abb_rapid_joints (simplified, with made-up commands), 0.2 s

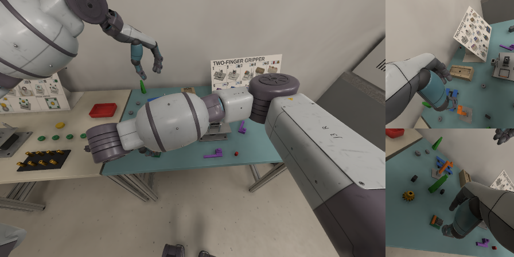R joints 107 -4 -100 116 46 -112 111, 465 237 74, 6 -18 -98, 100 4 5, 29, tips 21 23 153, 22 92 155, 8 54 93. L joints 93 64 -48 116 77 -79 22, 678 280 299, -1 0 -100, -90 43 1, 50, tips 21 -22 153, 30 -93 154, 6 -93 154. Torso joints 458. Base. Head 11 51. Camera 202 14 560, 62 12 -77, 18 -98 0
T_ROB_R: MoveAbsJ [106.5,-3.9,-100.0,116.2,45.6,-112.1,110.5], v10, fine, tool0;
T_ROB_R: g_MoveTo 29.5;
T_ROB_R: Set_thumb [21.0,23.4,153.5];
T_ROB_R: Set_index [21.6,92.4,154.8];
T_ROB_R: Set_middle [8.4,54.1,93.0];
T_ROB_L: MoveAbsJ [93.3,64.3,-48.4,116.4,77.1,-79.4,21.6], v10, fine, tool0;
T_ROB_L: g_MoveTo 50.3;
T_ROB_L: Set_thumb [21.0,-22.5,152.8];
T_ROB_L: Set_index [29.7,-93.0,154.4];
T_ROB_L: Set_middle [6.0,-93.4,154.2];
Set_torso [457.9];
Set_base [0.0,0.0,0.0];
Set_head [10.6,50.7];

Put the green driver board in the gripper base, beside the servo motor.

T_ROB_R: MoveAbsJ [102.5,-3.3,-99.9,115.5,41.2,-113.2,108.5], v150, fine, tool0;
T_ROB_R: g_MoveTo 23.4;
T_ROB_R: Set_thumb [21.0,27.8,153.5];
T_ROB_R: Set_index [21.5,87.5,154.8];
T_ROB_R: Set_middle [8.4,54.2,93.2];
T_ROB_L: MoveAbsJ [93.7,64.2,-48.3,116.4,77.2,-79.6,21.6], v10, fine, tool0;
T_ROB_L: g_MoveTo 50.4;
T_ROB_L: Set_thumb [21.1,-22.5,152.8];
T_ROB_L: Set_index [29.7,-92.8,154.4];
T_ROB_L: Set_middle [6.0,-93.5,154.0];
Set_torso [455.9];
Set_base [0.0,-0.2,0.0];
